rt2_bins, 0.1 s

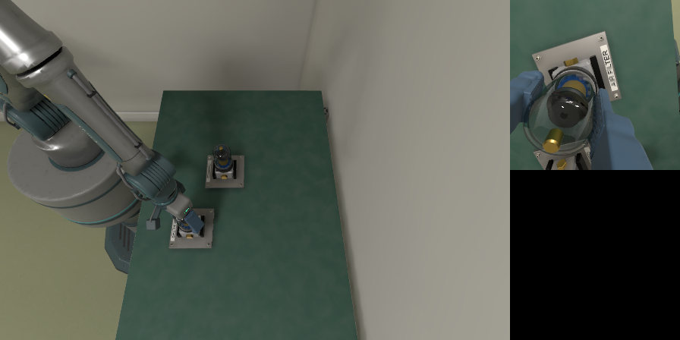R 309 -246 940, -1 1 -100, -74 67 1, 58. Base. Camera 474 -535 1695, 8 46 -89, 99 -15 0

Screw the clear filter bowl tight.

0 131 130 128 128 128 95 109 128 128 128
